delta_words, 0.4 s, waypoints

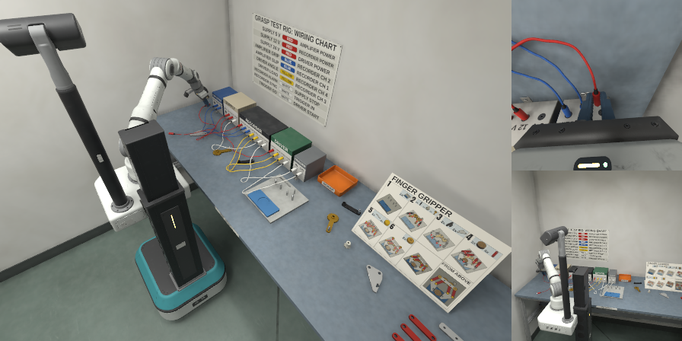R -319 953 1672, 28 94 21, -60 0 80, 13. Base. Camera 1015, 0 68 73, 100 -1 0

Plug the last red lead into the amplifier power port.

R right 11 down 4 away 16 close 13 B500500500
